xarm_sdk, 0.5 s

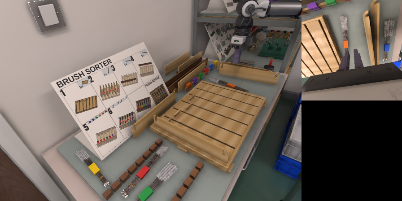R 547 -168 942, 0 0 -100, 0 -100 0, 14. Base. Camera 312 673 1308, 58 -57 -58, -75 -65 -10
arm.set_servo_cartesian([546.6, -168.2, 942.5, -179.9, 0.1, 0.2])
arm.set_gripper_position(109)
base.move(0.0, 0.0, 0.0)

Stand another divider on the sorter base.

arm.set_servo_cartesian([552.9, -263.2, 928.1, -180.2, 0.1, 0.2])
arm.set_gripper_position(187)
